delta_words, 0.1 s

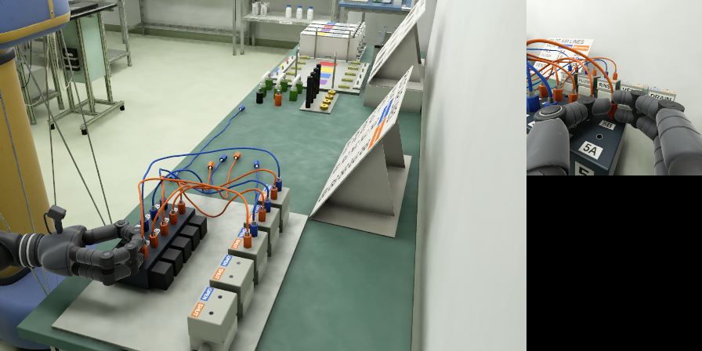R -205 537 679, 100 -1 5, 5 -6 -100, 2, tips 0 -16 159, 15 6 161, -15 12 161. Camera 622, 1 49 87, 100 -2 0

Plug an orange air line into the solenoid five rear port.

R left 2 down 14 near 1 tipaway 0 close 2t500518488i500485490m500484491
